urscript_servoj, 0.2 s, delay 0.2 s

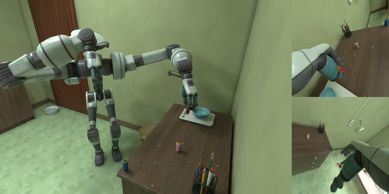R joints 137 29 -67 117 -106 108 -100, 643 15 327, 0 0 -100, 100 0 0, 119, tips 21 -14 152, 30 130 154, 6 130 155. L joints 3 106 33 103 87 -52 28, 746 514 155, 0 0 -100, -100 0 0, 15, tips 21 -38 153, 30 -73 154, 6 -73 155. Torso joints 279. Camera 1491 25 610, -87 26 -41, 29 96 -1
servoj([2.3947, 0.5106, -1.1644, 2.0423, -1.8581, 1.8904, -1.7375]) # right
rq_move(0) # right
set_thumb([0.021, -0.014, 0.152]) # right
set_index([0.030, 0.130, 0.154]) # right
set_middle([0.006, 0.130, 0.155]) # right
servoj([0.0554, 1.8511, 0.5830, 1.8024, 1.5109, -0.9111, 0.4849]) # left
rq_move(223) # left
set_thumb([0.021, -0.038, 0.153]) # left
set_index([0.030, -0.073, 0.154]) # left
set_middle([0.006, -0.073, 0.155]) # left
set_torso([0.279])

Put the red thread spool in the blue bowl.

servoj([0.1592, 1.7199, 0.5767, 1.7479, 1.5390, -1.0222, 0.3022]) # left
rq_move(254) # left
set_thumb([0.022, -0.044, 0.152]) # left
set_index([0.030, -0.069, 0.153]) # left
set_middle([0.006, -0.070, 0.154]) # left
